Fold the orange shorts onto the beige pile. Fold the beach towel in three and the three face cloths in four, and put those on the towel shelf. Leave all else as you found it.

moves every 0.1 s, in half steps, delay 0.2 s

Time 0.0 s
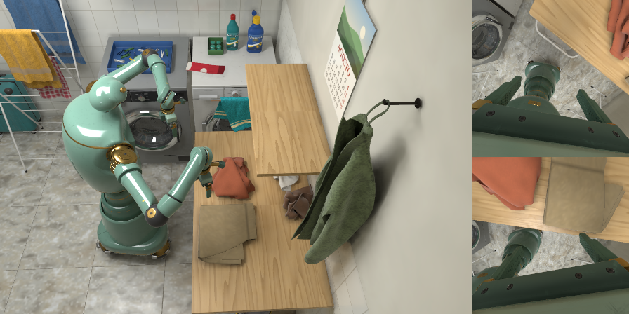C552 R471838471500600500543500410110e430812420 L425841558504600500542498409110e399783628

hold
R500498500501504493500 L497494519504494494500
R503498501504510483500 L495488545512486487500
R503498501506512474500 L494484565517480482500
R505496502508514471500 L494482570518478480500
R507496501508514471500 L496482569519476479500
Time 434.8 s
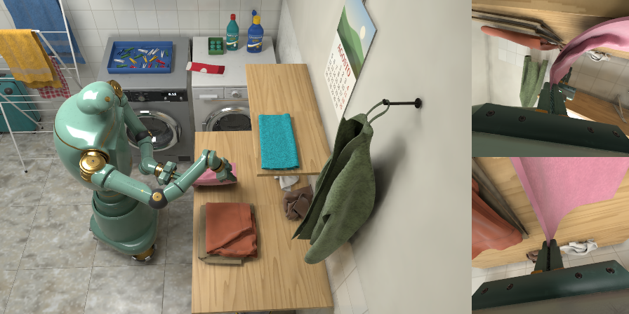C552 R510868499556583502494501600003e424832451 L452862499594506467533500594004e380884583

R500494463 L496494463500510500500
R499508483 L495506483
R502522506 L497520503500500500500
R503528518 L498528516500496500500
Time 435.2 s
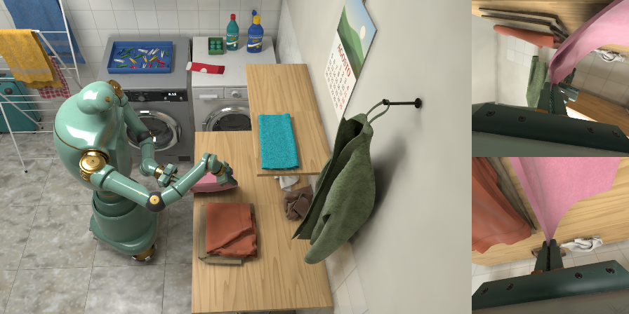C552 R511866491556583502494501600003e422831446 L452860491592506461539500592004e383881579

R501526519 L496526517500496500500
R499514509 L496516510
hold
hold
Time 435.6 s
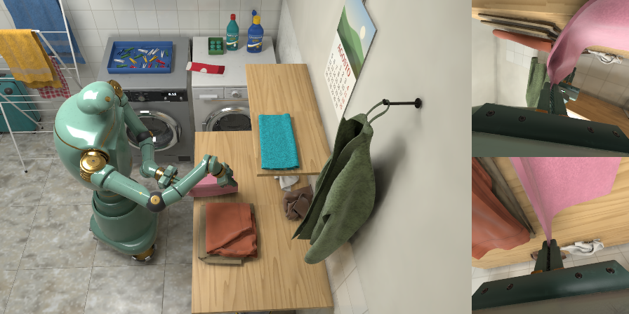C552 R511871493555583502494501600003e423834448 L452864492592506462538499593004e382883580

hold
R503492490 L499494498
R504484479 L500488496501502502500
R506480472 L500486496501504502500
R505478470 L500486496
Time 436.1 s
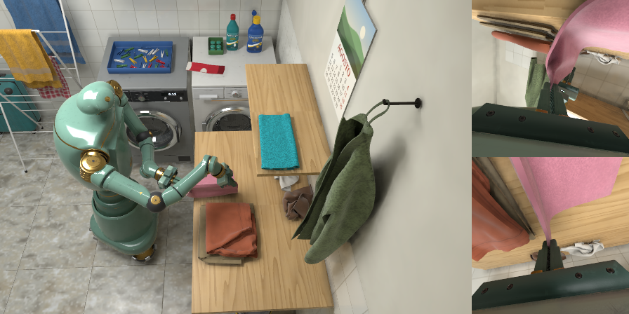C552 R511871493556583502494501600003e422834448 L452865493593506463538499593004e382883580

R504478472 L500486496
R504478472 L500486494500504500500
R504478472 L500486494
R503480477 L498488496
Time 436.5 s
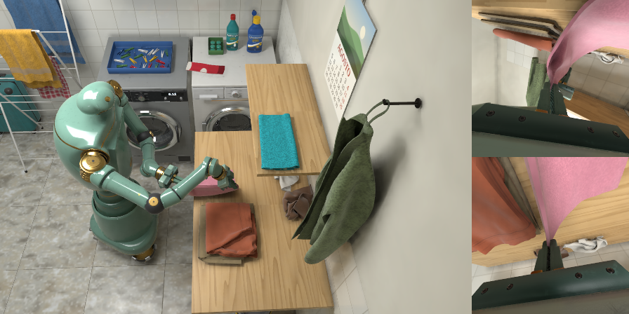C552 R512868487555583503494501600003e422832445 L453862492592507461539499592004e383882579

R501494493 L498498501
R500508511 L496512506498500501500
R501516523 L496520510498498501500
R500518526 L496520510500498500500
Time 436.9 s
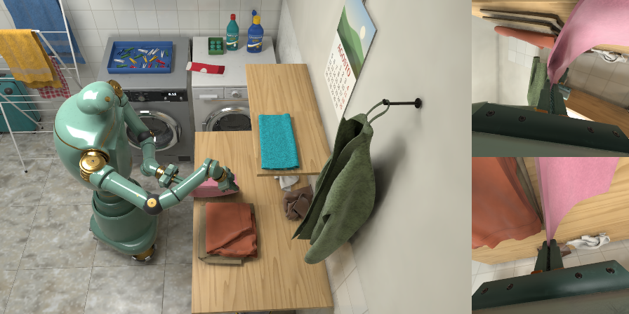C552 R512865483555583503494501600003e421830443 L453860491591507460540499592004e384881579

R498518527 L495518509500498500500
R499518524 L495516509500498500500
R500510515 L496512506
R500502506
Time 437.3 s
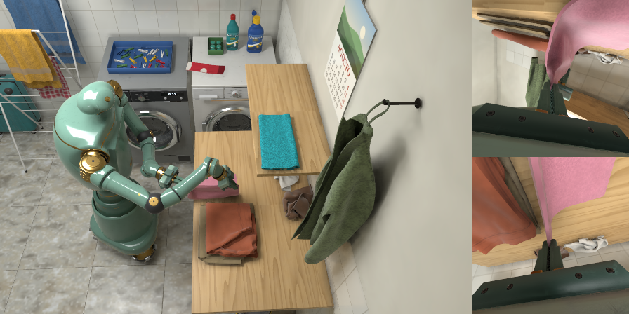C552 R512869488555583502494501600003e422832446 L453864493592506462538500592004e383883581

hold
hold
hold
R500502515 L497502508487496505500
R497506529 L495504515476492510500
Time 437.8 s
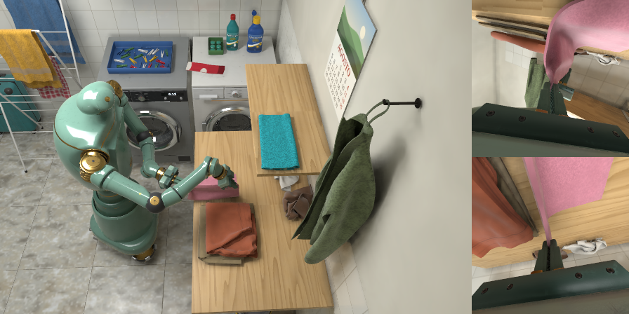C552 R512870490555583502494501600003e422833447 L453866493592506462538500593004e382883581

R498508538 L495504519470490512500e481510497
R498506538 L494506518470488512500e491504499
R500508537 L496506517470488512500e496502500
R500508537 L496506517470490510500e494502502
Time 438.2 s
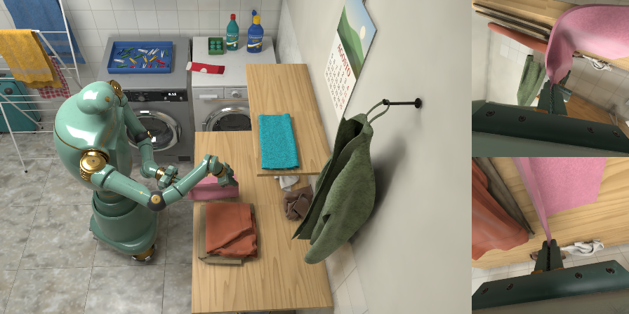C552 R512872495555583502494501600003e423834450 L453867496594506466533514593004e379884581

R498512533500498500500 L494508518470490510500e488506503
R499514529499496503500 L492512518469492508500e489506505
R498514522500496504500 L493516520469492508500e492506508
R499514524498496505500 L493518520469492508500e488508507
